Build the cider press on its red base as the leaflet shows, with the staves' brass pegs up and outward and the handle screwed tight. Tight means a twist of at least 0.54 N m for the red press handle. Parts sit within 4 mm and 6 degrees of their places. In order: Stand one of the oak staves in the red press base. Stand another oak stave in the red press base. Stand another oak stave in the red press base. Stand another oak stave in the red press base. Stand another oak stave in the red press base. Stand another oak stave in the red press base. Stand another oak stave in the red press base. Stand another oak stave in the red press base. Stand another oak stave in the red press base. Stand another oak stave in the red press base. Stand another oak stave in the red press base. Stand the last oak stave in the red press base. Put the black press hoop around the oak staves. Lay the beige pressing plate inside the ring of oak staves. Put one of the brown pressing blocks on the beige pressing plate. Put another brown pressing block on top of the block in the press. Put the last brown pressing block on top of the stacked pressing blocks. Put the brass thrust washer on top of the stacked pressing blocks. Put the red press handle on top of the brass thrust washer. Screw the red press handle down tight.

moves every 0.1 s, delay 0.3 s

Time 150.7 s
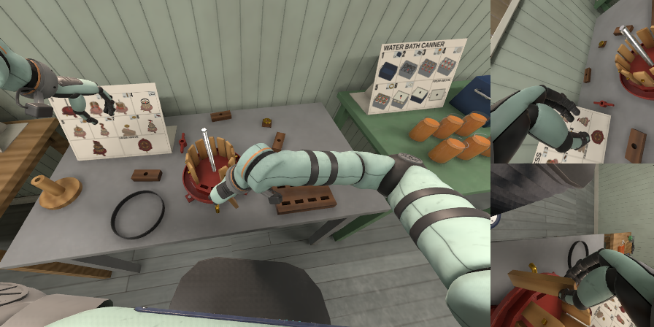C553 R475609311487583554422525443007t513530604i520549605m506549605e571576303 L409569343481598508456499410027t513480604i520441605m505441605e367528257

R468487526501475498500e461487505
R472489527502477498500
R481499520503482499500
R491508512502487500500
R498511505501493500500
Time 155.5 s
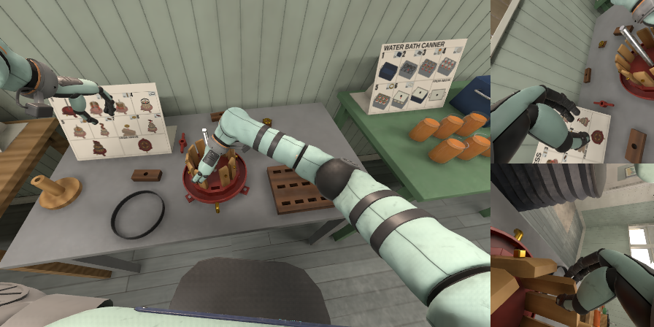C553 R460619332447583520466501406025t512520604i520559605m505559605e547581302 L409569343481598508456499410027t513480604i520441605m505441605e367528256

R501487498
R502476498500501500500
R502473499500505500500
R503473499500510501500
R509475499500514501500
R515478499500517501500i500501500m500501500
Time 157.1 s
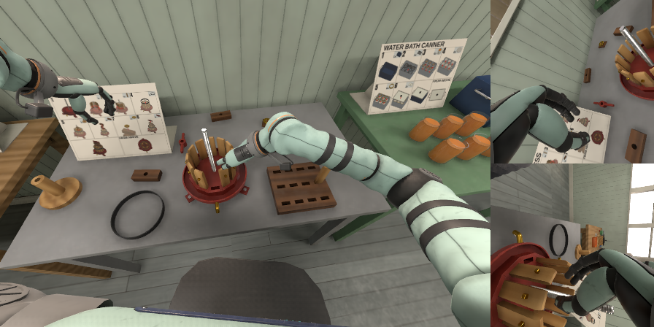C553 R491605335479579557407500464027t513520604i520560605m505560605e589584292 L409569343481598509456499410027t513480604i520441605m505441605e366528256

R542506504502530500500
R543507504502530499500
R543507505502529498500
R542507506502530498500
R542507506502530498500
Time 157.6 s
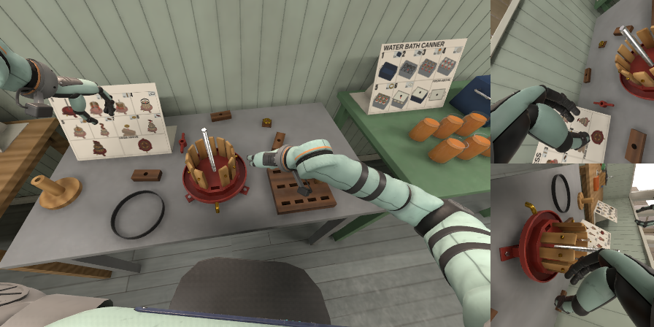C553 R515609337512577562402500520027t513520604i520560605m505560605e599593279 L409569343481598509456499410027t513480604i520441605m505441605e366528257

R543507506502530498500
R543507506502530498500
R542507506502530497500
R543507506501530497500
R542507506501530497500
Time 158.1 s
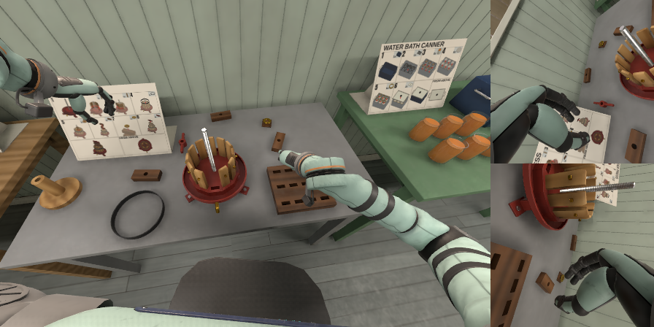C553 R539613340545575548427500569027t513520604i520560605m505560605e599601269 L409569343481598509456499410027t513480604i520441605m505441605e366528257

R539507506501527497500
R534506505500524497500
R525504504500518498500
R516502502500511499500
R508501500499506499500
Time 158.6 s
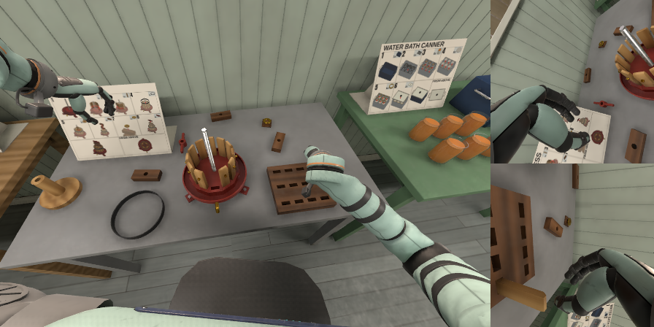C553 R562617342566572520472499596027t513520604i520560605m505560605e592608265 L409569343481598509456499410027t513480604i520441605m505441605e366528257

hold
hold
hold
hold
hold
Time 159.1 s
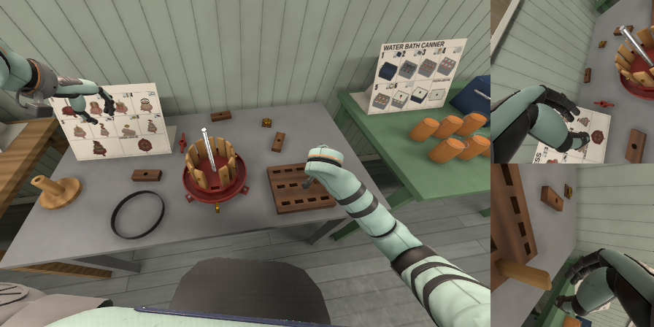C553 R569619343570571508487501599027t513520604i520560605m505560605e589609265 L409569343481598509456499410027t513480604i520441605m505441605e366528257

R500499500
hold
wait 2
R501506499501499500500
R501513498t500502500i500498500m500497500
R501515498t500503500i500499500m500498500
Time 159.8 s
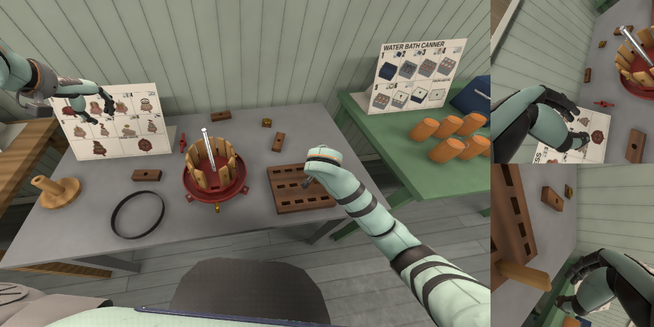C553 R568619343570571509487501599027t513520604i520560605m505560605e589609266 L409569343481598509456499410027t513480604i520441605m505441605e366528257

R501516499t500508499i500497500m500496499e505498499
R501514499t500501500i500499500m500499500
R501512499t500506499i500497500m500496499
R501507499t500497500i500499500m500501500
hold
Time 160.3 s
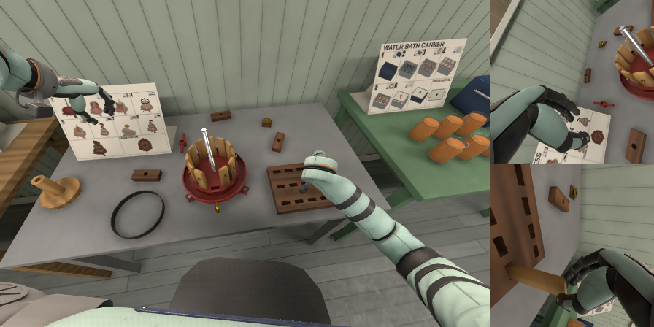C553 R568628343570571510486500599020t513524604i520557605m505557605e592609264 L409569343481598508456499410027t513480604i520441605m505441605e366528257

Rt500496501i500501500m500502501
Rt500501500i500498500m500498500
Rt500504500i500496500m500496500
Rm500495500
Rt500504500i500495500m500496500
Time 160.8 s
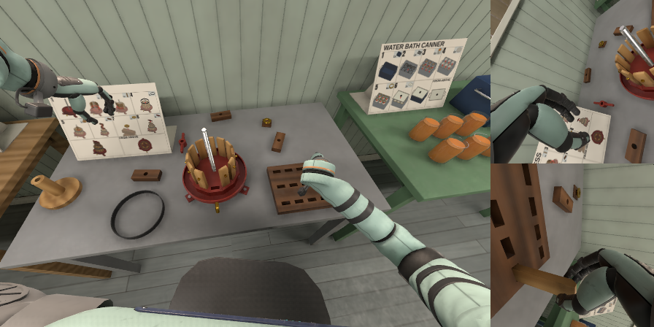C553 R568629343570571510486500599022t513522604i520556605m505557605e592609263 L409569343481598509456499410027t513480604i520441605m505441605e366528257

Ri500495500m500496500
Rt500503500i500495500m500495500
Rt500503500i500495500
Rt500499500i500500499m500495500
Rt500504499i500498499m500499499
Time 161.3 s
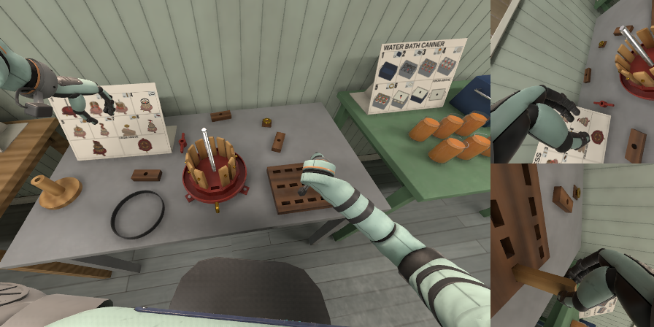C553 R568629343570571510486500599010t513527604i520550605m505550605e592609263 L409569343481598509456499410027t513480604i520441605m505441605e366528257

Rt501511497i499496498m500497498
Rt501517494i499493498m499495497
Rm499494497
Ri498491497m499493496
hold
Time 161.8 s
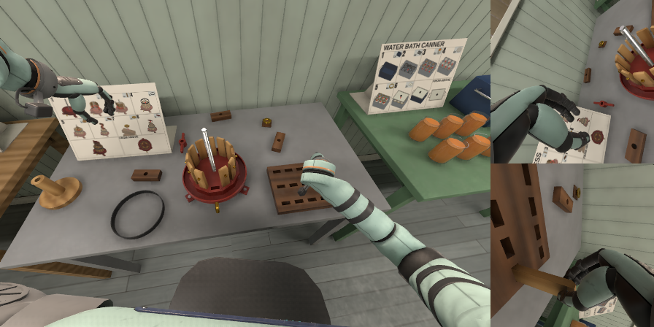C553 R568629343570571510486500599007t513529604i520549605m505549605e592609263 L409569343481598508456499410027t513480604i520441605m505441605e366528257

Rm500493497
hold
hold
R500494498500500499500
R499489497
R499484498
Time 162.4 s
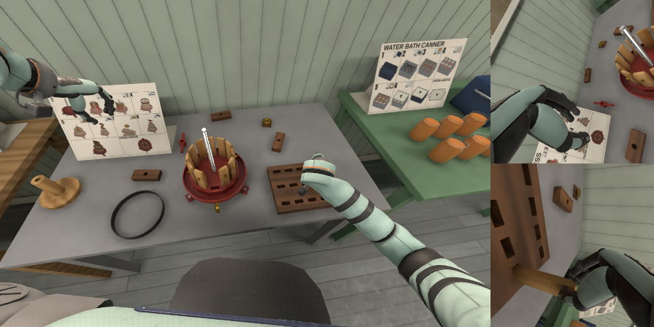C553 R568629343570571510486500599007t513529604i520548605m505548605e592609263 L409569343481598508456499410027t513480604i520441605m505441605e366528257

R500479499
R499479498500495500500
R496481496499489500500
R488484492498483500500e517489500
R479488488498479500500e518488500
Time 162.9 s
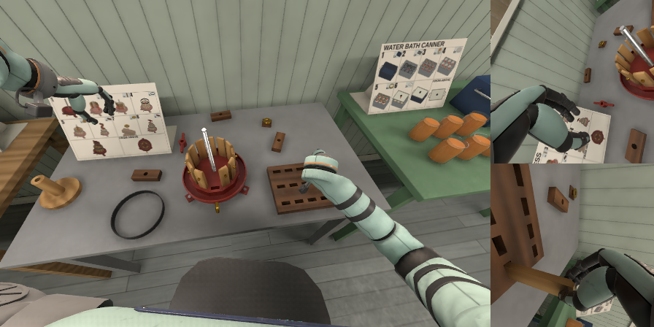C553 R568622343570571511485500599007t513529604i520548605m505548605e591609264 L409569343481598508456499410027t513480604i520441605m505441605e366528257

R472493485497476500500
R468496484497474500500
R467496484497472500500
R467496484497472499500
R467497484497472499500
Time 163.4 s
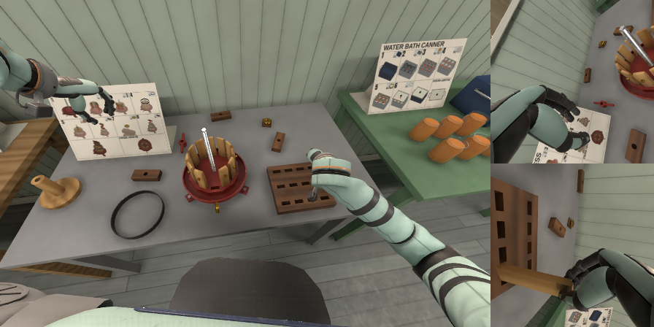C553 R555616337561571536446504584006t513529604i520548605m505548605e599604264 L409569343481598508456499410027t513480604i520441605m505441605e366528257

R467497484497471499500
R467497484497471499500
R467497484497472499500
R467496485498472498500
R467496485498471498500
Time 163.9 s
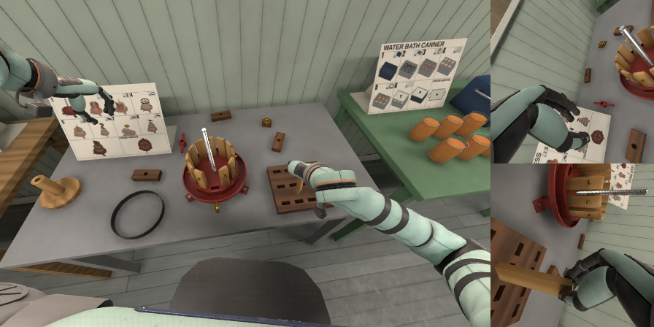C553 R537614331540572557413510549006t513529604i520548605m505548605e605596267 L409569343481598509456499410027t513480604i520441605m505441605e366528257

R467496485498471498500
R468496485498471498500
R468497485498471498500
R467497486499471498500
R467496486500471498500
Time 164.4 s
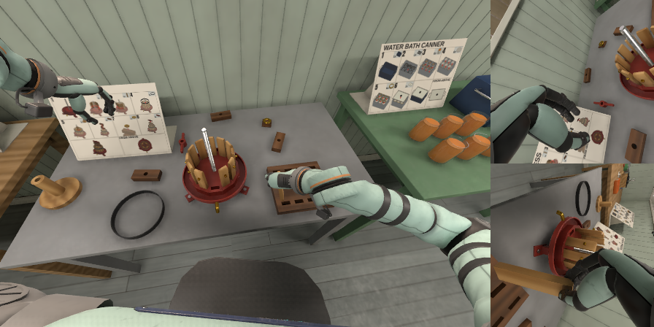C553 R518613323510573568401515497006t513529604i520548605m505548605e604589276 L409569343481598509456499410027t513480604i520441605m505441605e366528257

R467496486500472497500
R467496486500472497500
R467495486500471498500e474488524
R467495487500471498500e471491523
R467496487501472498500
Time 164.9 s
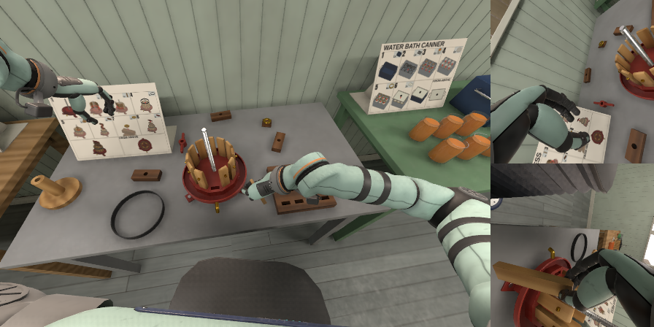C553 R499612316478573564417521448006t513529604i520548605m505548605e596581290 L409569343481598508456499410027t513480604i520441605m505441605e366528257

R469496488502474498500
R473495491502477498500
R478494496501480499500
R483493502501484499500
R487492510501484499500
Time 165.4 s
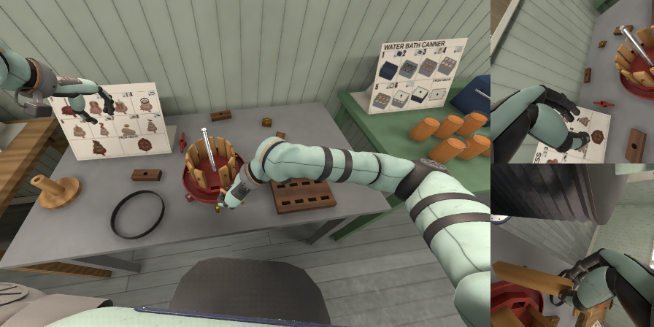C553 R480610309452574547455525414006t513529604i520548605m505548605e579576301 L409569343481598508456499410027t513480604i520441605m505441605e367528256

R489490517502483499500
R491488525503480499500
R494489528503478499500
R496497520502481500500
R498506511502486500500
